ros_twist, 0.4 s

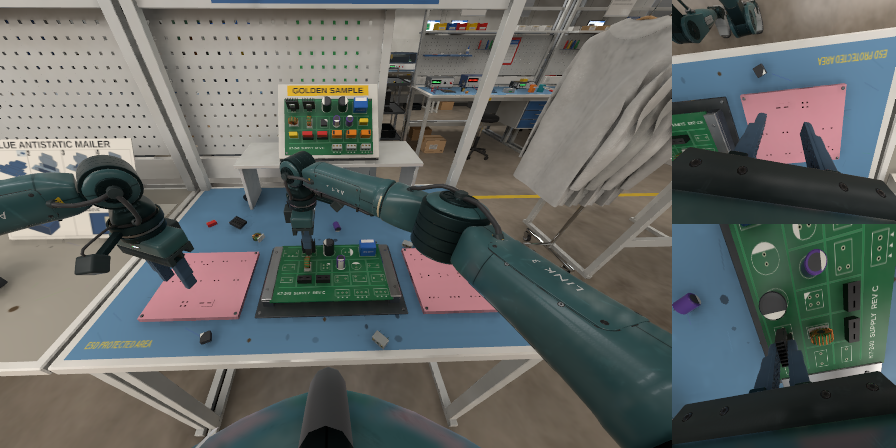R 552 60 69, 2 -1 -100, -100 0 -2, 12. L 401 299 122, 0 0 -100, 33 94 0, 47. Base. Camera 115 -3 479, 78 -2 -63, -3 -100 0

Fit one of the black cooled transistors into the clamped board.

right_twist: {linear: {x: 0.004, y: -0.002, z: -0.009}, angular: {x: 0.00, y: 0.00, z: 0.00}}
right_gripper: {position: 0.000}
left_twist: {linear: {x: 0.000, y: 0.000, z: 0.000}, angular: {x: 0.00, y: 0.00, z: 0.00}}
left_gripper: {position: 0.047}
cmd_vel: {linear: {x: 0.000, y: 0.000}, angular: {z: 0.000}}
